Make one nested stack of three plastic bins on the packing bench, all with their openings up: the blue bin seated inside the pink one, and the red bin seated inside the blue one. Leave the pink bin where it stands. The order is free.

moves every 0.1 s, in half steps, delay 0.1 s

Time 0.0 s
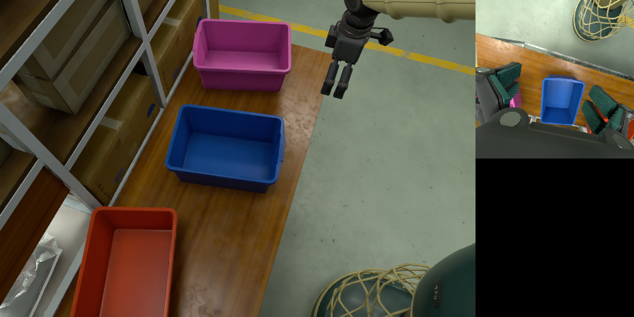C563 R563674393500600500466500406112e625558308

hold
R494502501
R482508504
R467514512
R454518518
R442524522498498500500
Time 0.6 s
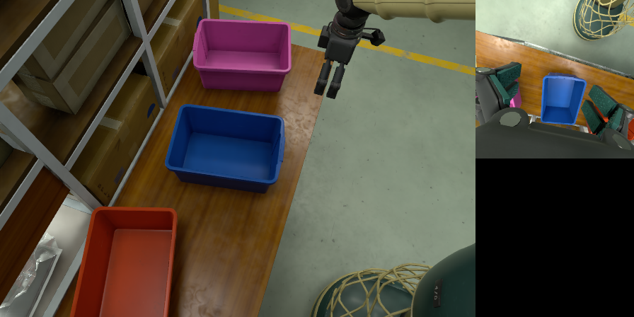C563 R556676395500600500466500406112e620560312

R433532525498496500491
R427538528498494502500e440524550
R425540528498494502483
R425540528498492502500
R427544528498492502486
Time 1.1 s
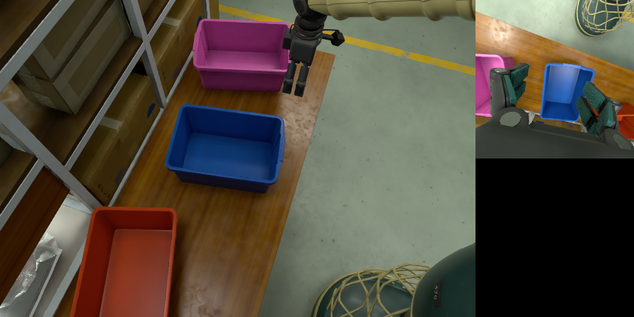C563 R537686403500600497471498404093e604567326

R429546528496492503500
R431550527496492503486
R433552527496490503500
R435554527496490503489e448546551
R437556527498492502500
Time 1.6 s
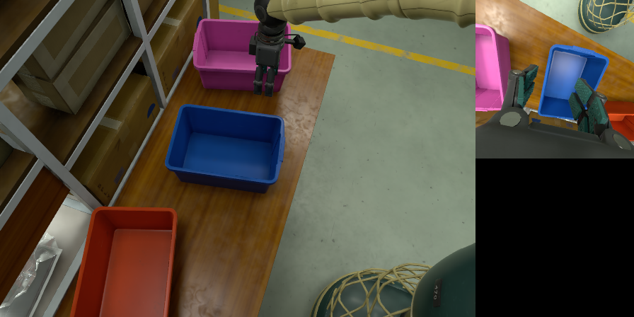C563 R519700411500600493479493403060e590578342

R440562522498494502496
R444566520498494502500
R450570519498494502500
R456570516
R461572509500498502500
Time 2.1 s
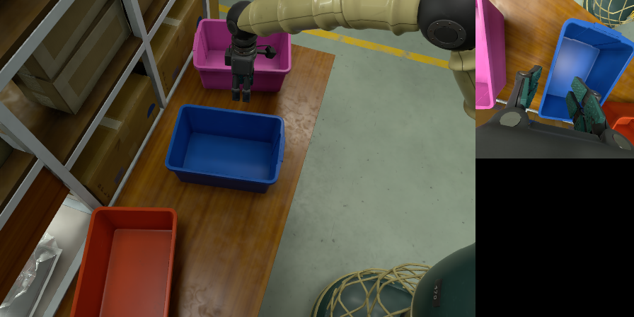C563 R505718416500600491483491402056e577592353

R470566504
R480558503e472534514
R488542502e479524507
R494530499500500502500e489516506
R497516496
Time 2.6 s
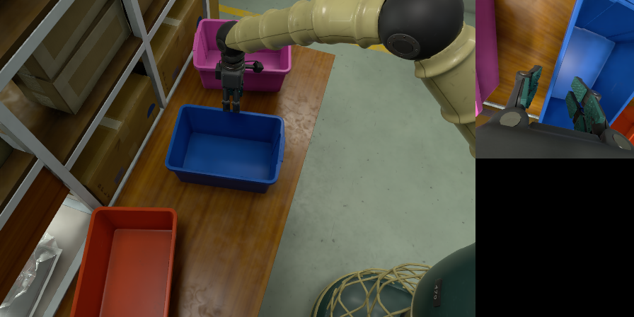C563 R499732417499600491484491402056e570601357

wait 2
R500498500
hold
R500502500
R502510498
R501520496500500500496
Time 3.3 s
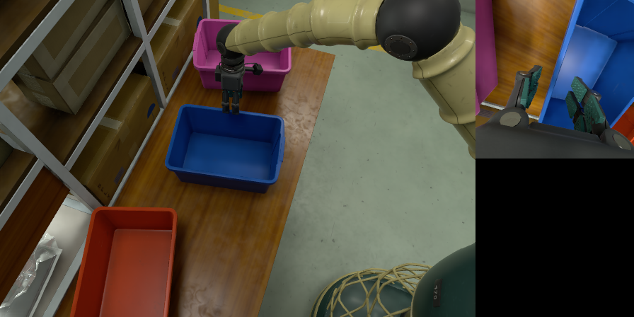C563 R499733417499600491484491402056e570602358

R501534496
R501544496500500500491
R501544496
R499540496
R499528496
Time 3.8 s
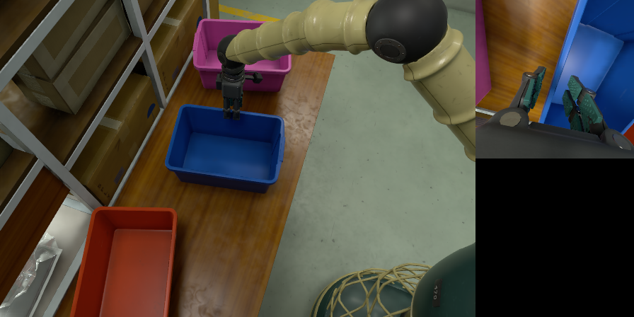C563 R500743416499600491484491402044e567607360

R500516498
R500508498
hold
R500500500500502500500
R502498500500502500479
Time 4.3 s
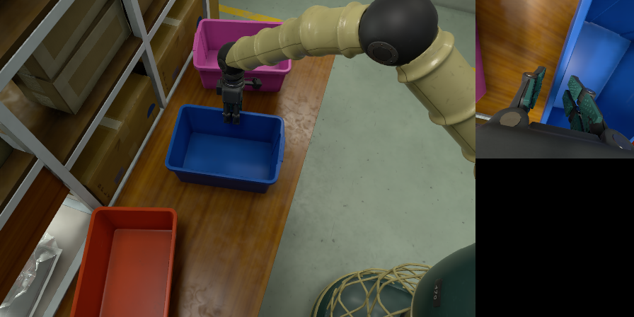C563 R499747416499600491484491402044e566608361

hold
hold
hold
R500500498500500500477
hold
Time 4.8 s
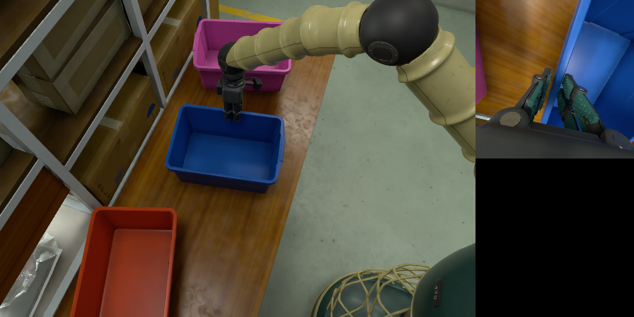C563 R500746416499600491483491402019e566608361

hold
hold
hold
hold
R498492500
R498482500
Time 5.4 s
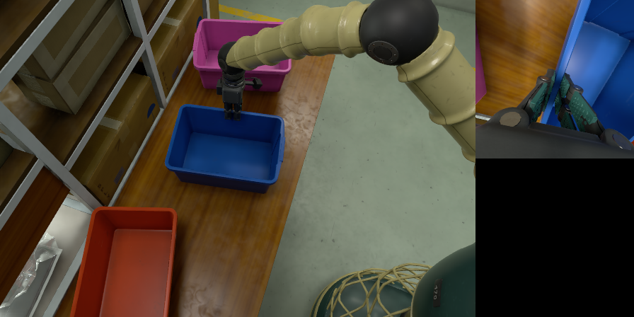C563 R500746416499600491483491402012e566608361

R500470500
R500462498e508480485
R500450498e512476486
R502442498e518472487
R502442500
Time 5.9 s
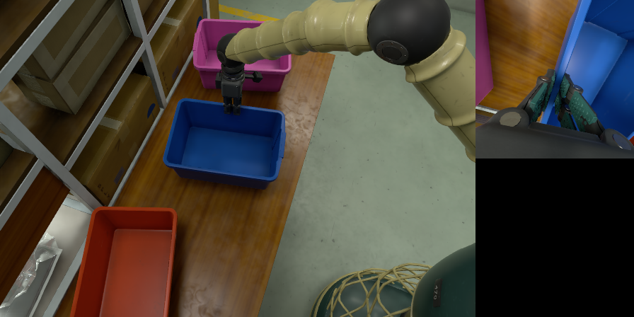C563 R499736416499600492483492402012e569602357

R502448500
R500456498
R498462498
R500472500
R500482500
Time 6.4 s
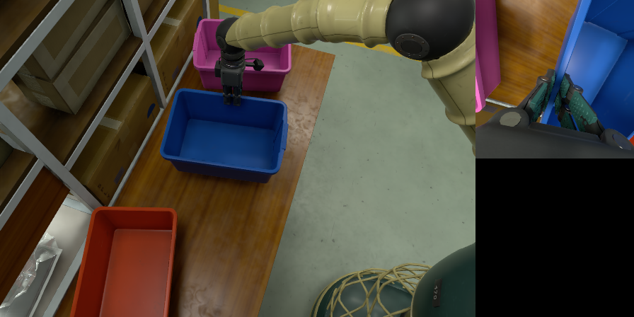C563 R499725416499600492483492402012e572597354

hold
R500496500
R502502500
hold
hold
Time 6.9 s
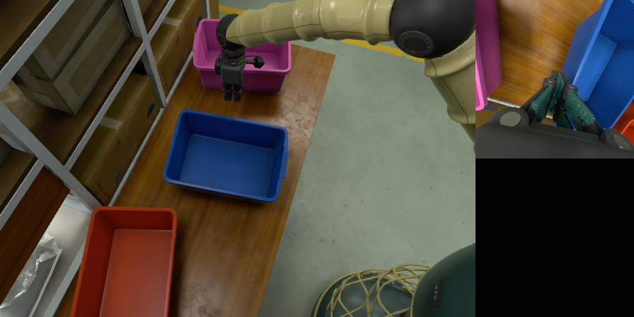C563 R500724416499600491483491402000e573597355

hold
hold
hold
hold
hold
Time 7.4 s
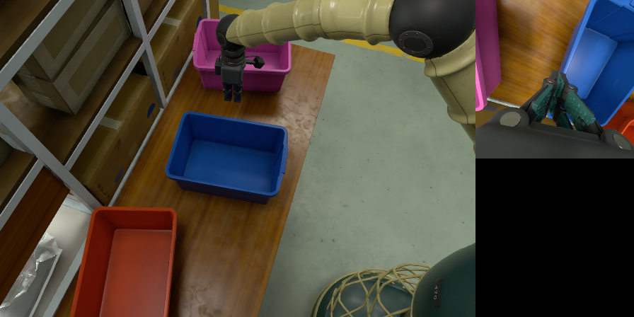C563 R500724416499600491483491402000e573597355

R503502494500500500540
R504508487498500500540
R508516483496502501540
R508522481496502501534
R507532479494502501500
R505540479492504503500
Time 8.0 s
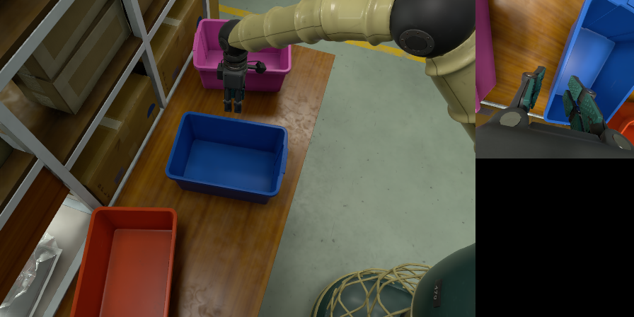C563 R501728412498599489482488402051e573597356

R504546483492504503500
R502548486494502501500
R500548488496500501500
R501546490498500500500
R501548490
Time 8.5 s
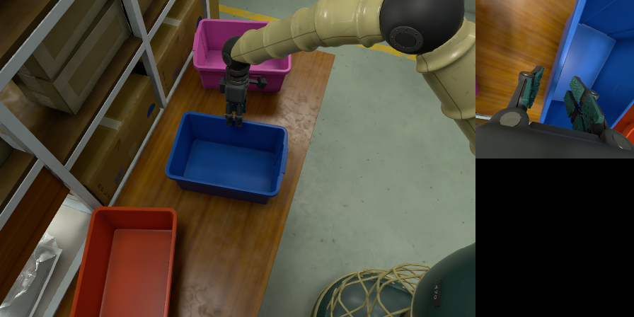C563 R502741408497599483480483403051e571602362

R499548490e480526505
R497546490e482524504
R499542490e485522506
R499534492e489518506
R501528496e491516505
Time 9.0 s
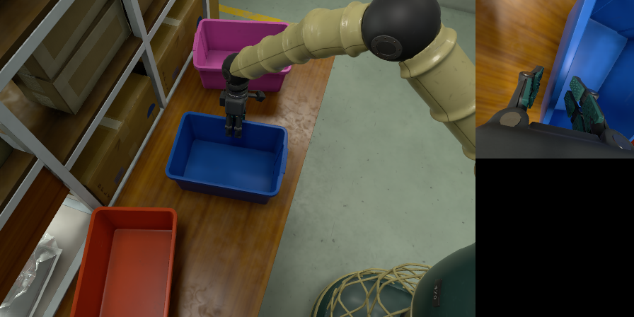C563 R501753406497599483480483403051e566609363

R499520496e493512505
R499514496e494508503
R500506498e498504502
Re500502500
hold
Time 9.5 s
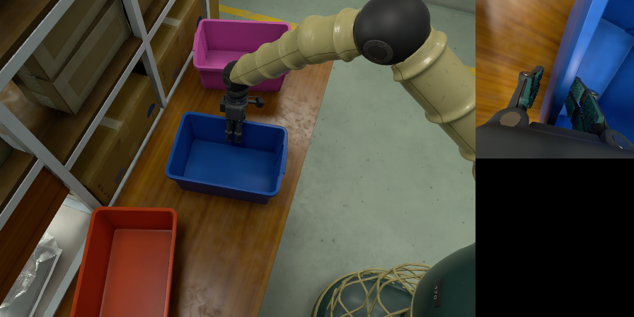C563 R501757405497599483480483403051e565611364

R500498500500500500472
hold
hold
R500500498
hold
hold
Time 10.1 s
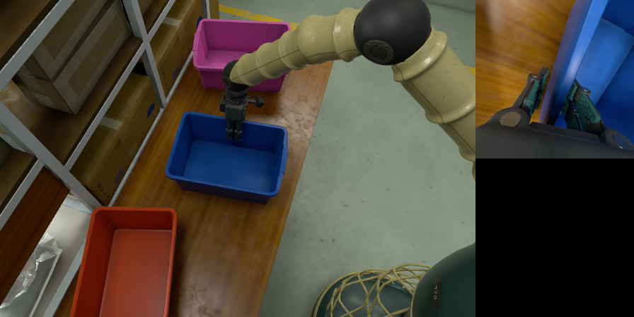C563 R501757405497599483480483403023e565611364

R500500500500500500478
hold
hold
hold
hold
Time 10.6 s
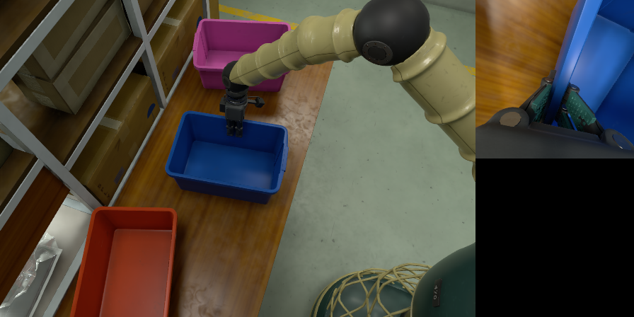C563 R501757405497599484480483403002e565611364

hold
hold
hold
R502496498
hold
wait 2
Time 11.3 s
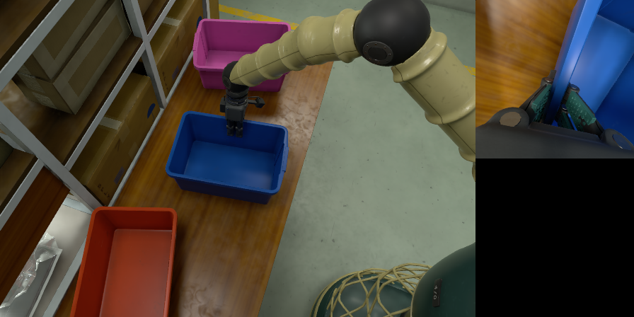C563 R501757405497599484480484403002e565611363

R500490500
R500482500
R500472500500500500500
R500464500502500500500
R500460498
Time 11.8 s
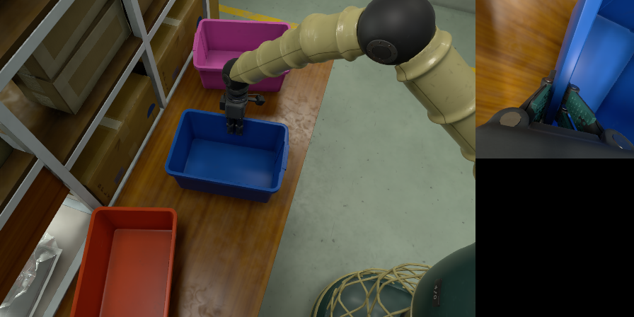C563 R501752406497599485480485403002e566608361

R502462498500500500500
R502466500502500500500
R500468500
R500476498
R500482498
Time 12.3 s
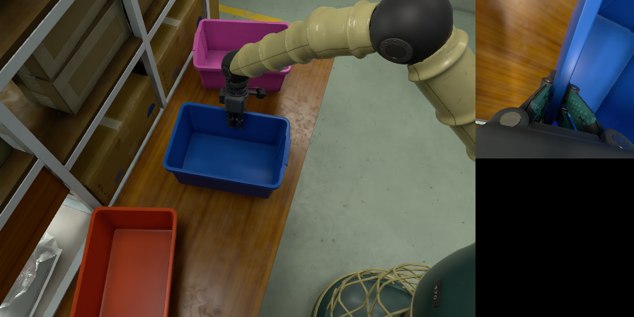C563 R501744405498599487480487403002e569603357

hold
R500496500
hold
hold
R500484500
R500470500
